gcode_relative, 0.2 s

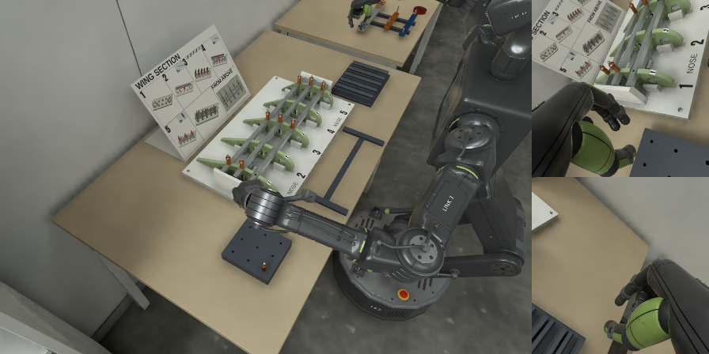R 474 -445 184, 0 1 -100, 100 -1 0, 11, tips 15 28 125, 15 65 126, 7 43 74, -10 40 66, -22 39 60. L 467 483 137, 8 -2 -100, -65 76 -6, 26, tips 15 -27 124, 23 -67 126, 6 -67 125, -10 -40 66, -21 -39 59. Base. Camera 239 909 884, 26 -56 -78, -90 -43 0

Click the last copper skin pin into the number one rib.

T1 G91 G1 X0.0 Y0.0 Z0.0 A0.0 B0.0 C0.0 S11.0
T2 G91 G1 X-28.9 Y35.6 Z-0.5 A0.0 B0.0 C0.0 S25.5
